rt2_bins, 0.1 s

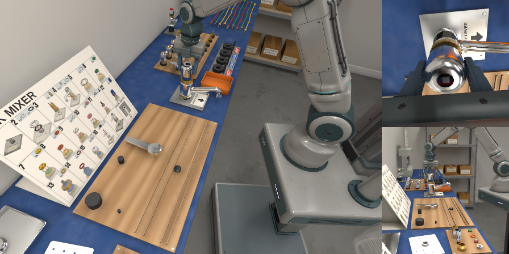R 476 -322 141, 0 0 -100, -95 30 0, 53. Camera 499 431 641, -6 -66 -75, -100 -1 9

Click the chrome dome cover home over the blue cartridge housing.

0 128 128 124 128 128 128 155
